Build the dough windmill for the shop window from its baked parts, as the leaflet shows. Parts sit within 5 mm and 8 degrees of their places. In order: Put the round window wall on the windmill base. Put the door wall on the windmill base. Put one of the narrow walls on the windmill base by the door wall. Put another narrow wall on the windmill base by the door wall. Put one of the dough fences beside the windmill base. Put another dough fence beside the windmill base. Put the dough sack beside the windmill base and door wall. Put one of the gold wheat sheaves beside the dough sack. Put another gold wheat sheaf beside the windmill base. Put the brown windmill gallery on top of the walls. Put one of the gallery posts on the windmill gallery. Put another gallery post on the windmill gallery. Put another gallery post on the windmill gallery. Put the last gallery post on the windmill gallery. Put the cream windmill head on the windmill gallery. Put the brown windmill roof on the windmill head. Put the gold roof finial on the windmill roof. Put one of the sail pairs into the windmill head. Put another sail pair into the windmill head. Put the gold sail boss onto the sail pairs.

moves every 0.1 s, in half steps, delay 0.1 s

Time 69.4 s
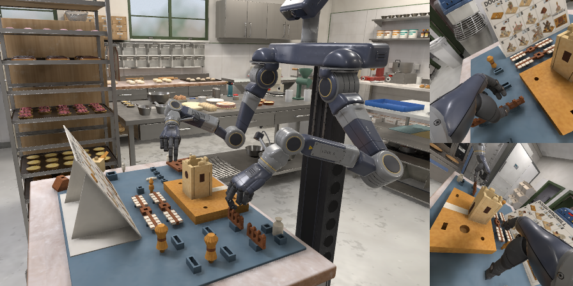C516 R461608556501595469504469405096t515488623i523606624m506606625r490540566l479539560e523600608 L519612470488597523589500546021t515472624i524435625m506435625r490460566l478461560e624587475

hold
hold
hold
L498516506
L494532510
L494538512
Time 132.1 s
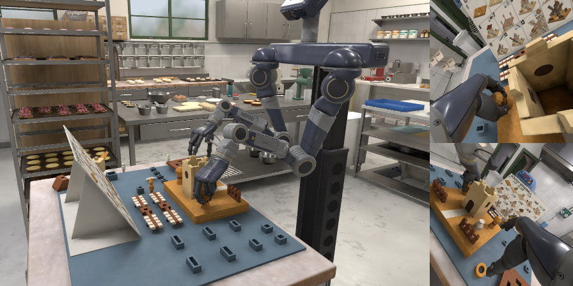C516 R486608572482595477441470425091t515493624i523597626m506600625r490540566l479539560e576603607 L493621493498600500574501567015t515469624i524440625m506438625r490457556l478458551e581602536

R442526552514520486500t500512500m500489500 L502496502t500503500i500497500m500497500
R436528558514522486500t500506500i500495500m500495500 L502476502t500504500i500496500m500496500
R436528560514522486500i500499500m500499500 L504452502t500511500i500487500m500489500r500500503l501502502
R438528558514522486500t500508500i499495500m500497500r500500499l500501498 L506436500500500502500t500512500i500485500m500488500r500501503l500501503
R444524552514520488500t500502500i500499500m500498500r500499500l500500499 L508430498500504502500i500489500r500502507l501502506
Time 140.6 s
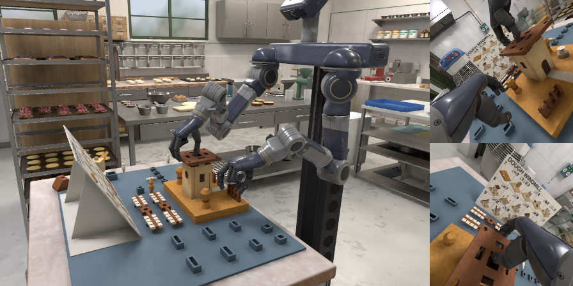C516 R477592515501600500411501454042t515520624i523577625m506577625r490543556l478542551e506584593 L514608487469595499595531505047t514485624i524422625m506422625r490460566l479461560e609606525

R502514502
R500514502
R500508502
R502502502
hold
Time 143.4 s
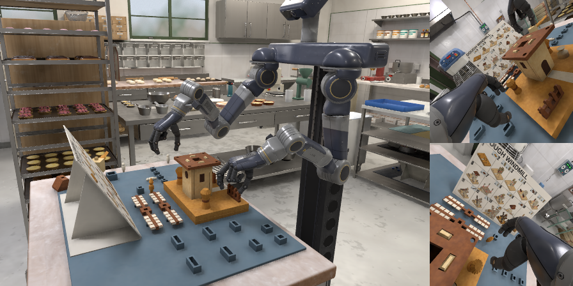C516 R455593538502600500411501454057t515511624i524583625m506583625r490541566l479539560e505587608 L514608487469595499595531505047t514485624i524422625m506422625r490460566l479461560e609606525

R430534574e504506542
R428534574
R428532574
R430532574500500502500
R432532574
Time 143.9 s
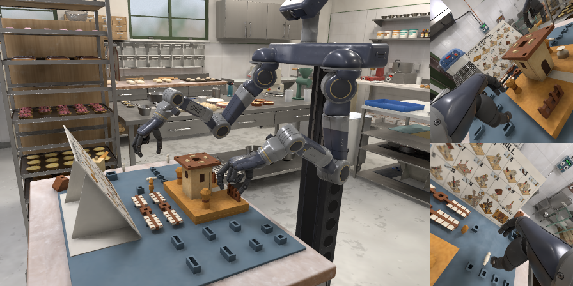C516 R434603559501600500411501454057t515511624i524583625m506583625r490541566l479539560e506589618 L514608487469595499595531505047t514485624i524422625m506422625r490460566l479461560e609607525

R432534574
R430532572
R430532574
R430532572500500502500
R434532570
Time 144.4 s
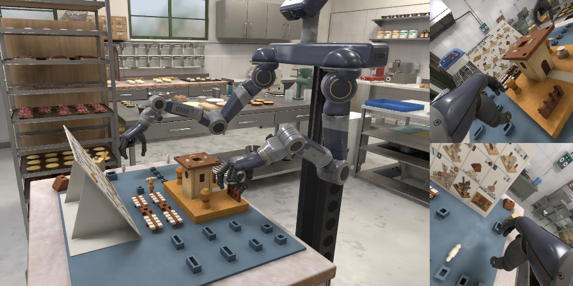C516 R415613579501600500411501454057t515511624i524583625m506583625r490541566l479539560e503586624 L514607487469595499595531505047t514485624i524422625m506422625r490460566l479461560e609607525

R442526562
R456520548e476470510
R474512530
R490502512
hold
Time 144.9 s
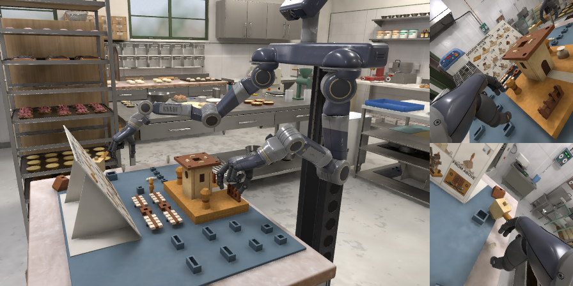C516 R400620594501600499411500454057t515511624i524583625m506583625r490541566l479539560e497578627 L514608487469595499595531505047t514485624i524422625m506422625r490460566l479461560e609607525

hold
hold
hold
hold
R504498498
R504498496
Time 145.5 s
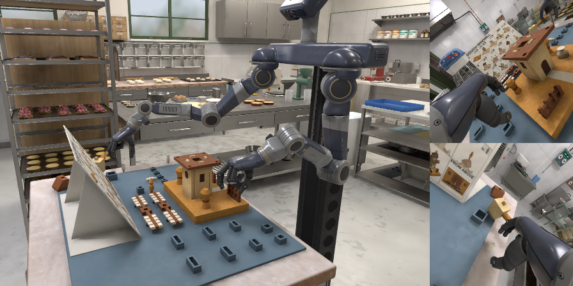C516 R400620594500600500411500454057t515511624i524583625m506583625r490541566l479539560e497578626 L514607487469595499595531505047t514485624i524422625m506422625r490460566l479461560e609607525

hold
hold
hold
R504514498t500505500i500495500m500495500
R504532496
R504540496t500505500i500495500m500495500
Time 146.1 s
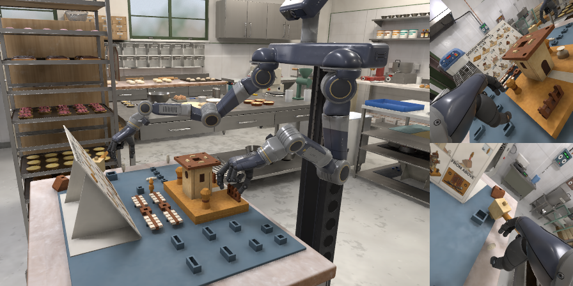C516 R400621593500600500411500454055t515511624i524582625m506582625r490541566l479539560e497578626 L514607487469595499595531505047t514485624i524422625m506422625r490460566l479461560e609607525

R504536498t500504500i500495500m500495500
R504528500500500502500t500504500i500495500m500495500
R502520500t500504500i500497500m500497500
R502510500t500508499i500496499m500496499l500500499
Rt500502500i500499500m500499500l500501500
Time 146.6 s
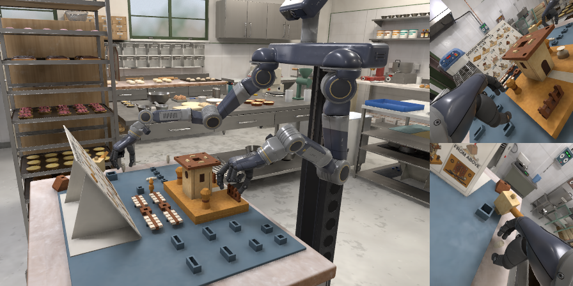C516 R400630593500600500411500454040t515519624i523574625m506574625r490541566l479539560e498580625 L514607487469595499595531505047t514485624i524422625m506422625r490460566l479461560e609607525

Rm500501500l500500501
Ri500501501l500500501
Rt500503500i500496500m500496500
Rt500512500i500488500m500489500
Ri500487500m500488500
Rt500511500i500489500m500488500
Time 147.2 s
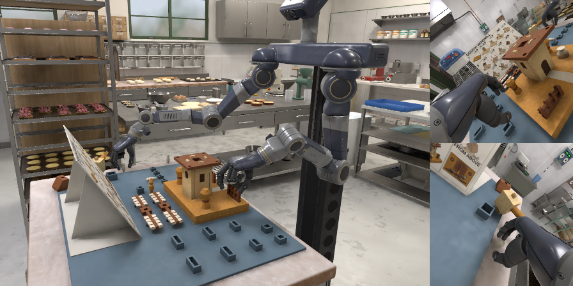C516 R400631593500600500411499454028t515525624i524568626m506569625r490541566l479539560e498580624 L514607487469595499595531505047t514485624i524422625m506422625r490460566l479461560e609607525

Rt500503500m500495500
Rt500503500m500496500
Rt501506498i499496499m500497499l500500499
Rt502519493i498491496m499492496r500500498l500500497
Rt503526488i498487494m499488493r500500497l501500497
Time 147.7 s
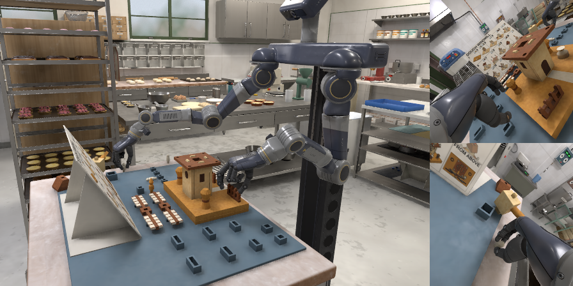C516 R400631593500600500411499454010t515533625i524558626m506559626r490541566l479539560e498580624 L514607487469595499595531505047t514485624i524422625m506422625r490460566l479461560e609607525

Rt502521491i498489495m499490494
R504494500i498489496m500489495r500500497l501501497
R508474494t502521491i497489496m500488494r500500497
R516452486t502522491i497488496m500487494l500500498
R536448466500496500500r500500497l500500498
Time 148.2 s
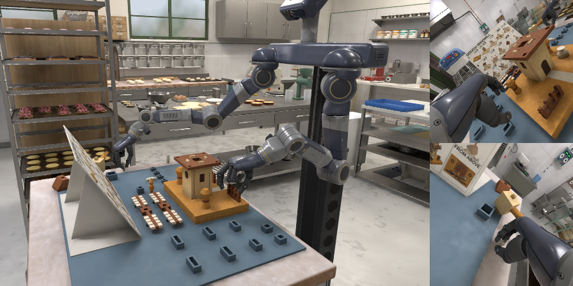C516 R400628592499600500411499454006t516537623i524556625m506559625r490541561l479540555e498580625 L514608487469595499595531505047t514485624i524422625m506422625r490460566l479461560e609607525

R554456444500494500500t501520492i498489495m499488494l500500498
R564460432500494500500t501519493i498490496m499489495r500501497l500501498
R568460428500494500500t501517494i498491496l500501498
R568460426500494500500t501516494i498492497m500490495r499501498e516516490
R568460426500492500500m500491496r499501499l500501499e512510490
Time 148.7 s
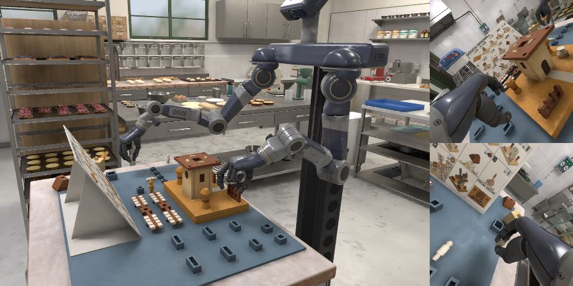C516 R414616578498600499413498450006t515536623i524555625m505558625r491541557l479541552e504587624 L514607487469595499595531505047t514485624i524422625m506422625r490460566l479461560e609607525

R566460428498492500500t501515495i498493498e508508484
R566462430498494500500i498493497r500501499e506506480
R568462428500494500500i498492497r500501499e502504478
R568460428500494500500e498500476
R566460430498494500500e494496474
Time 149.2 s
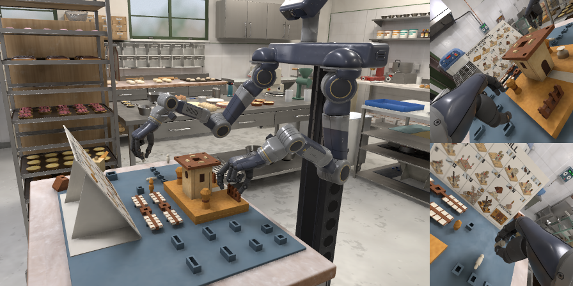C516 R432606558497600499417497445006t515536624i524556625m505558625r490542556l478542551e507589619 L514608487469595499595531505047t514485624i524422625m506422625r490460566l479461560e609606525

R566460430498492500500
R568460430500492500500
R566460430500494500500t501514495i498493497
R566460430500494500500
R568460428498494500500
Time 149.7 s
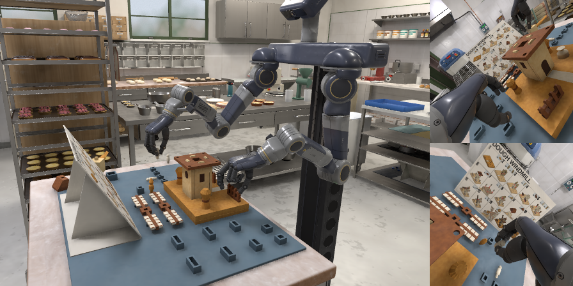C516 R450595538497600498420496440006t515536624i524556625m505558625r490543556l478542551e505588611 L514608487469595499595531505047t514485624i524422625m506422625r490460566l479461560e609606525

R568462430498494500500
R566462430500494502500t501516494i499492497
R566464430500492502500e486472450
R568470428498492500500e490472450
R566484430498494500500i498492497m500490495
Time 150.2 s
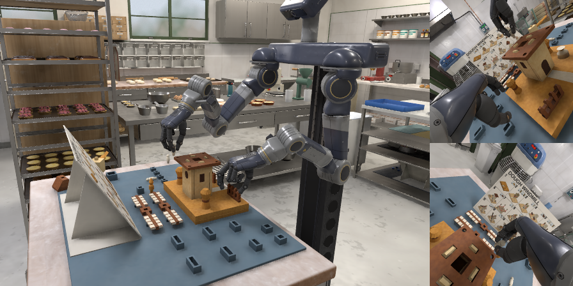C516 R467585518496600497424495435006t515536624i524556625m505558625r490543556l478542551e502582598 L514608487469595499595531505047t514485624i524422625m506422625r490460566l479461560e609606525

R560500436498494500500
R544516456
R526524476
R512518492
R504506500
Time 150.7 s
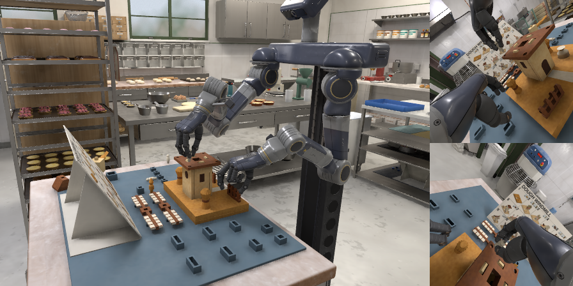C516 R481586503496600496427495432006t515536624i524556625m505558625r490543556l478542551e504580589 L515608487469595499595531505047t514485624i524422625m506422625r490460566l479461560e609606525

hold
hold
hold
hold
R502498504500500502500
R500498504
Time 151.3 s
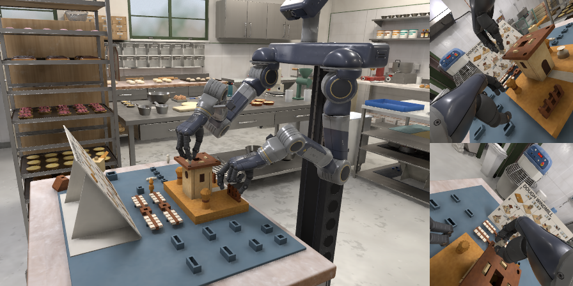C516 R481587503496600496427494432006t515536624i524556625m505558625r490543556l478542551e504581589 L514608487469595499595531505047t514485624i524422625m506422625r490460566l479461560e609606525

hold
hold
hold
R500502500500500498500
R500506498502500498500
R500508500
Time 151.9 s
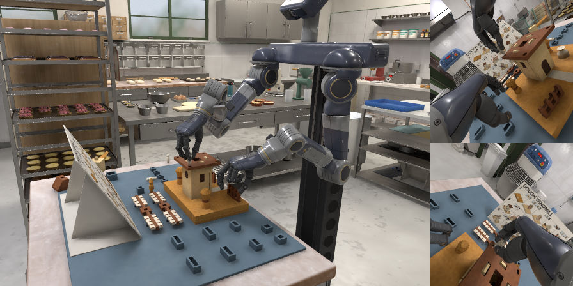C516 R481587503496600496427495432006t515536624i524556625m505558625r490543556l478542551e504581589 L514608487469595499595531505047t514485624i524422625m506422625r490460566l479461560e609606525

R502510502
R502510502
R502508502
R500506502
Rt500516494
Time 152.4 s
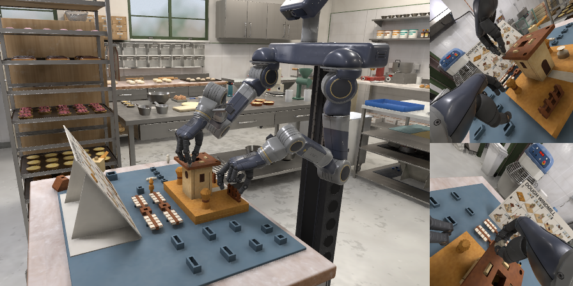C516 R481590503497600497427495432006t515536624i524556625m505558625r490543556l478542551e505581589 L514608487469595499595531505047t514485624i524422625m506422625r490460566l479461560e609606525

hold
R502498502
hold
R502504502
R502512502
hold
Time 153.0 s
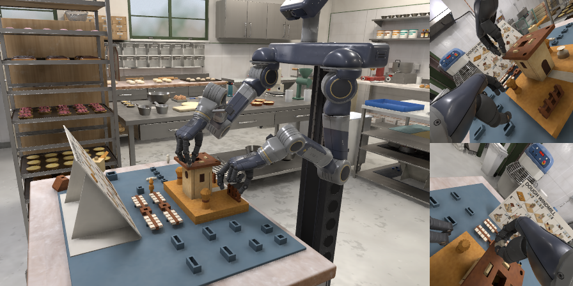C516 R480591503497600497427495432006t515536624i524555625m505558625r490543556l478542551e505582589 L514608487469595499595531505047t514485624i524422625m506422625r490460566l479461560e609606525

hold
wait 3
Rt500508498i499496499m500494498
Rt500499500i500499500m500499500
Rt500499500i500501500m500501500
Rt500498500i500503500m500503500
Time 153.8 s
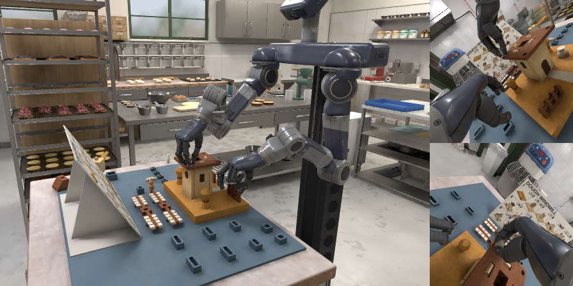C516 R480592503496600497427495432007t515535624i524556625m505559625r490543556l478542551e505582590 L514608487469595499595531505047t514485624i524422625m506422625r490460566l479461560e609606525

Rt500497500i500504500m500504500
Rt500492500i501511500m500508500r500499502l500499501
Ri500510500m501507500r500497503l500499503
Rr500498506l500499503
Rr500499504l501498506
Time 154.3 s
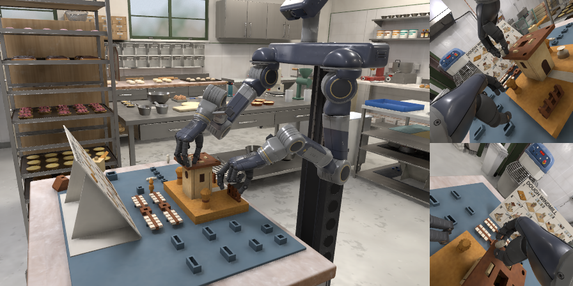C516 R480592503497600497427495432024t515528624i525566625m505567625r490541558l478541552e506582590 L514608487469595499595531505047t514485624i524422625m506422625r490460566l479461560e609606525

Rr500500503l500500503
Rt500499500r500500502l500500503
Rr500500502
R502486504r500500502
R500460506r500500502l501500501
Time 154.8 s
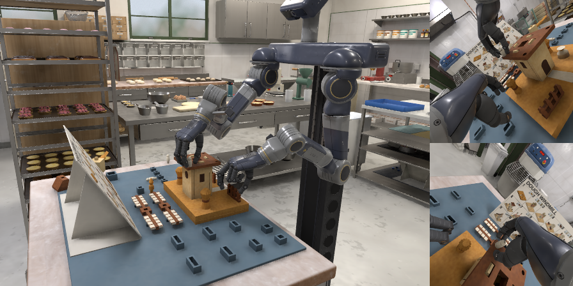C516 R481592503497600497427495432028t514526624i524568625m506568625r490540563l478540558e506582590 L514608487469595499595531505047t514485624i524422625m506422625r490460566l479461560e609606525

R486452522r500500502
R460470550500504500500e480492526
R444492574500506500500l500499501
R438508584500506500500
R446518590
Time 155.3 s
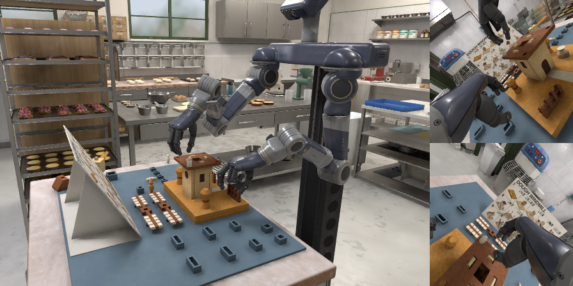C516 R473585512496600497425495434028t514525624i524568625m506568625r490540566l479540559e502581594 L515608487469595499595531505047t514485624i524422625m506422625r490460566l479461560e609606525

R458522594500502500500
R469526598
R477530600502500498500
R481532600e536532562
R481532600
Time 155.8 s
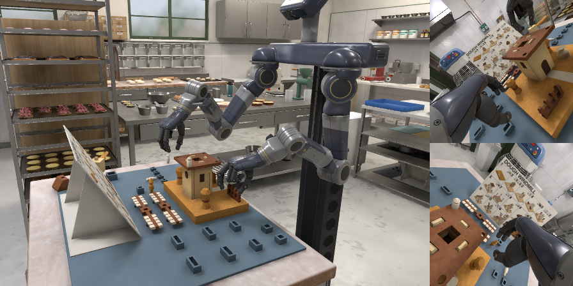C516 R462591538497600497424496435028t514525624i524568625m506568625r490540566l478539559e508591612 L514608487469595499595531505047t514485624i524422625m506422625r490460566l479461560e609606525

R481532600502498500500
R483532600502498498500
R483532600
R483532598
R481530598502498500500
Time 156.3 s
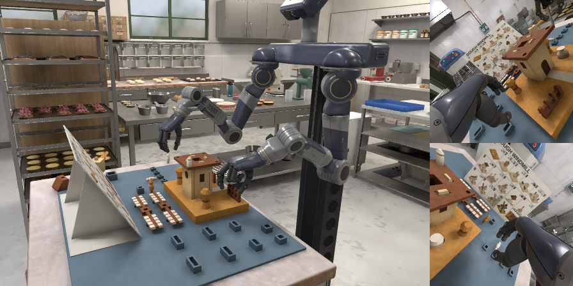C516 R457601566498600498425497434028t514525624i524568625m506568625r490540566l478539559e522598624 L514607487469595499595531505047t514485624i524422625m506422625r490460566l479461560e609606525

R481532600
R481532600502500498500
R483532600502500498500
R483532600502498498500e514500522
R483532600e508498524
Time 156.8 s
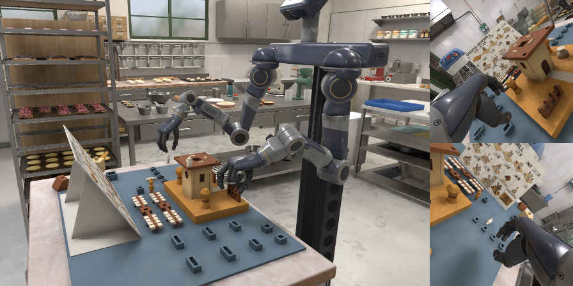C516 R452610593499600498425498434028t514525624i524568625m506568625r490540566l478539559e531602629 L514608487469595499595531505047t514485624i524422625m506422625r490460566l479461560e609606525

R483530598
R484528594502500500500
R486524582502498500500
R490520564
R494512540
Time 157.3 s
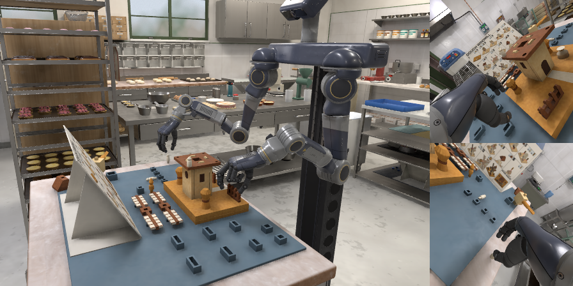C516 R447618619500600499426499432028t514525624i524568625m506568625r490540566l478539559e532601635 L514607487469595499595531505047t514485624i524422625m506422625r490460566l479461560e609606525

R500504516
hold
hold
hold
hold
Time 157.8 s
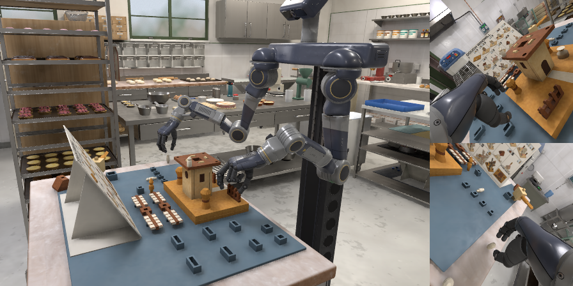C516 R446620624500600499427499432028t514525624i524568625m506568625r490540566l478539559e532600636 L514607487469595499595531505047t514485624i524422625m506422625r490460566l479461560e609606525

hold
R502498498
hold
R502498498
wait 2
R502516498t501495501i499505500m500505500
R502532496
R504538496502500500500i500504500
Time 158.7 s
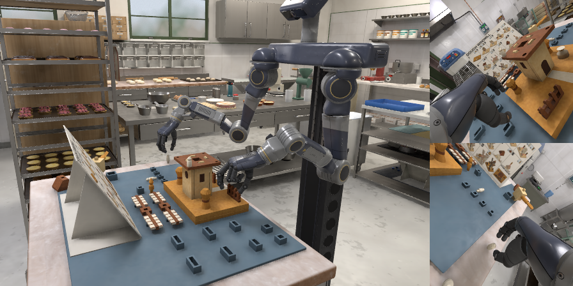C516 R446621624500600500426499432030t515524624i524570625m506570625r490540566l478539559e532600635 L514607487469595499595531505047t514485624i524422625m506422625r490460566l479461560e609606525

R504536498t500498500
R502530500
R502520500500500500500
R502510500
hold
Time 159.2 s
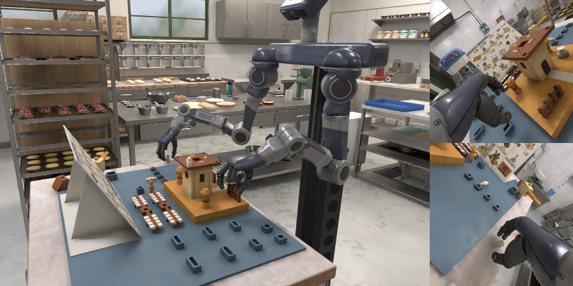C516 R446630623500600500426500432038t515520625i524574625m506573625r490540566l478539559e535602633 L514607487469595499595531505047t514485624i524422625m506422625r490460566l479461560e609606525

hold
hold
Rt500509500i500492500m500491500
Rt500513500i500488500m500488500
Rt500513500i500488500m500488500
Rt500503499i500496500m500499499
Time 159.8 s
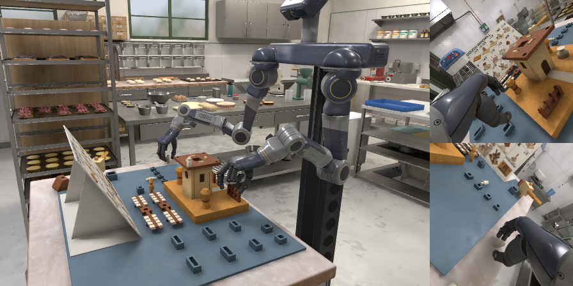C516 R446631623500600500426500432024t515527625i524567625m506566626r490540566l478539559e535602633 L514608487469595499595531505047t514485624i524422625m506422625r490460566l479461560e609606525

Rt501511496i499494498m500494497r500500499l501500499
Rt500503500i500496500m500496500r500500501l501500500
Rt500501501m500497501
Rt500508497i499496498m500497498r500501500
Rt503525488i497490495m499491494r500500497l500500498
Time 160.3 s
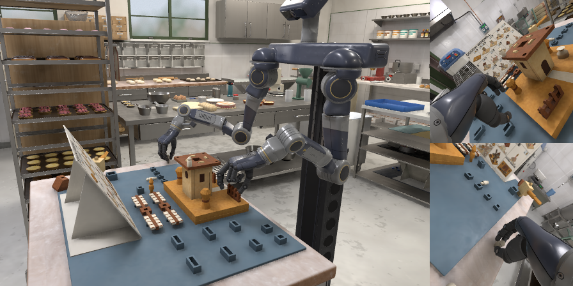C516 R446631623500600500426500432010t515534624i524559625m506560625r490540566l479539559e535602633 L514607487469595499595531505047t514485624i524422625m506422625r490460566l479461560e609606525

Rt504532483i497487494m499487492
Rt504530484i497485494m499485492r500500497l501500497
Rt504531483i497482492m500483491r500500497
R504484498r500500497l501501497
R506458494r500500497
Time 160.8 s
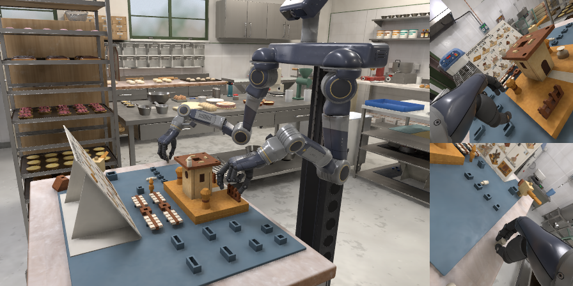C516 R446631623500600500426500432005t517540622i523559625m505560624r490540562l480539556e535602633 L514608487469595499595531505047t514485624i524422625m506422625r490460566l479461560e609606525

R512434480t502529484i497482492r500500497l500500498
R524424460t501527486i498483493m498484492r500501497l500500498
R534424442498500500500t501526487i498484493l500500498e496498500
R540428432t501525488i498485494m499485492l500501498
R544438424t501523488i497488494r499501499
